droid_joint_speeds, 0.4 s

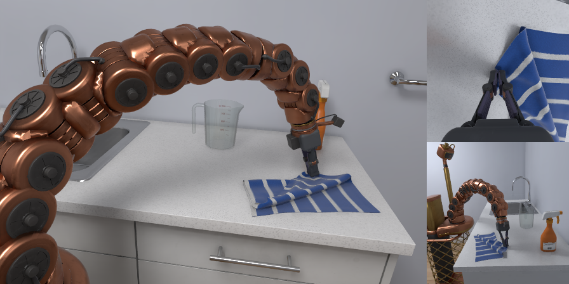R joints 20 18 17 11 -30 21 29, 536 -540 929, 11 -33 -94, -95 -32 0, 3. Torso joints 553. Camera -277 -361 1313, 92 12 -37, 14 -99 4

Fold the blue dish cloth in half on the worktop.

[0.03, -0.04, 0.02, 0.01, 0.01, 0.01, -0.09, 0.94, 0.001]
